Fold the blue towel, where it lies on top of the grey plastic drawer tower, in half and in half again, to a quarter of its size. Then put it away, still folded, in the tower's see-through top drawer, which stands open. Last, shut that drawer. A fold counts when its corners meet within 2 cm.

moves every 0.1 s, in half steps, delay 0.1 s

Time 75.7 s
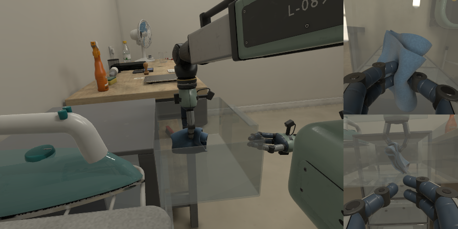C521 R563589410401490493493500600007t500488645i512511647m488511647e627579395 L508571402501600495507495400007t500513646i512489646m488488647e517506382

hold
hold
L501498498
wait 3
L500502496
L501506489502500501500
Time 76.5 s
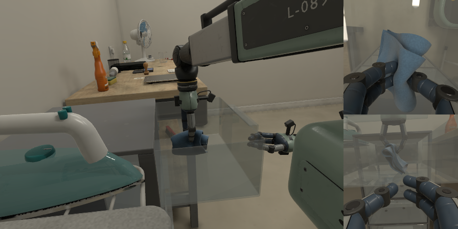C521 R563589410401490493493500600007t500488645i512511647m488511647e627579395 L508572400501600495507495400007t500513646i512489646m488488647e517506380

L502512480504500502500
L503518470506500501500
L502522462509500500500
L503526456512500500500
L503528454518500501500
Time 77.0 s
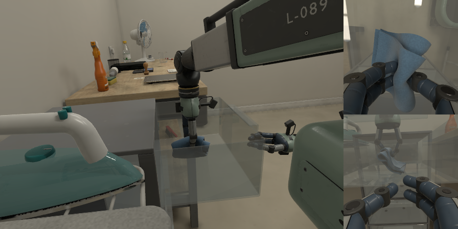C521 R563589410401490493493500600007t500488645i512511647m488511647e627579395 L508576395500600499507499400007t500513646i512489646m488488647e518509374

L504530452522500501500
L503528454529500502500
L502526458533500502500
L502524462533500502500
L502520467530500503500
